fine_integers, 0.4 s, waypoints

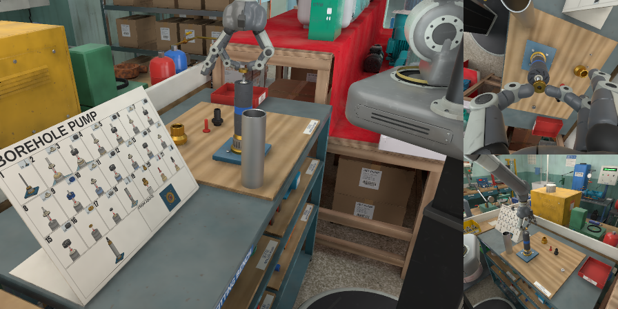R 485 146 278, 3 2 -100, 79 61 3, 18, tips 0 -24 158, 30 98 175, 0 17 160, -30 95 176. Base. Camera -238 860 546, 65 -60 -47, -68 -73 0
48474,14622,27753,13848,28041,454,1770,0,-2371,15825,3034,9811,17529,0,1729,16022,-3034,9523,17645,0,0,0

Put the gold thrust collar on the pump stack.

48342,14630,27545,13737,28126,322,322,0,-1996,15675,3034,9776,17546,0,1138,15757,-3034,9514,17652,13,5,1
